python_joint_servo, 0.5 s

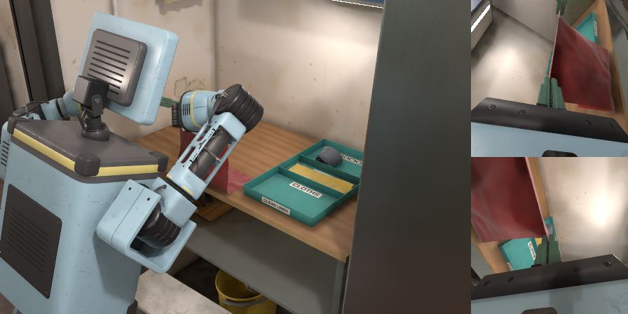R joints 149 8 -117 106 -128 69 21, 576 19 287, 91 6 -41, 41 0 91, 2. L joints 91 69 -60 106 -62 31 -105, 577 253 282, 61 -75 -24, -36 0 -93, 3. Torso joints 457. Base. Camera -540 -1016 969, 66 58 -47, 66 -75 0
right.servo_j([2.593, 0.133, -2.035, 1.846, -2.226, 1.199, 0.373])
right.gripper.move(0.002)
left.servo_j([1.596, 1.212, -1.053, 1.849, -1.075, 0.548, -1.839])
left.gripper.move(0.003)
torso.move(0.457)
base.move(0.000, 0.000, 0.000)

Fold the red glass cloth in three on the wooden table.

right.servo_j([2.589, 0.132, -2.037, 1.838, -2.228, 1.194, 0.368])
right.gripper.move(0.000)
left.servo_j([1.597, 1.195, -1.052, 1.823, -1.077, 0.555, -1.847])
left.gripper.move(0.004)
